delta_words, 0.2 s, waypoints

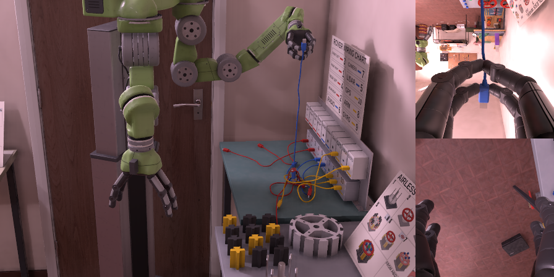R -153 622 1141, 0 100 0, 96 0 -29, 126, tips 18 -74 147, 18 74 147, -18 74 147, -18 -74 147. L 327 381 1781, 1 32 -95, 100 0 1, 0, tips 18 2 147, 18 -7 148, -18 -13 147, -18 12 147. Base. Camera 918, 0 37 93, 100 -1 0

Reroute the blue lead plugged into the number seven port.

R right 0 tipaway 0 L left 6 up 17 away 55 tipnear 4 ccw 3t501470479i500545464m500544468r500456468 B500500500
